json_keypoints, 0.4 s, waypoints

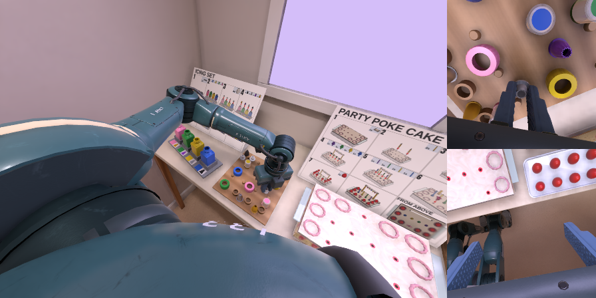R 300 -361 293, 0 0 -100, 0 -100 0, 110. L 409 96 36, 0 0 -100, 76 -65 0, 16. Base. Head 38 46. Camera 93 50 533, 55 43 -72, 62 -79 0
{"right": {"points": [300.3, -361.0, 412.7, 300.3, -296.0, 292.7, 300.3, -426.0, 292.7]}, "left": {"points": [409.0, 96.0, 156.3, 422.9, 84.3, 36.4, 395.6, 107.4, 36.3]}, "base": [0.0, 0.0, 0.000], "head": [0.664, 0.804]}

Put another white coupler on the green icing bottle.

{"left": {"points": [409.2, 97.5, 165.4, 420.9, 87.5, 45.4, 397.9, 107.0, 45.3]}, "base": [0.0, -0.2, 0.000], "head": [0.662, 0.804]}
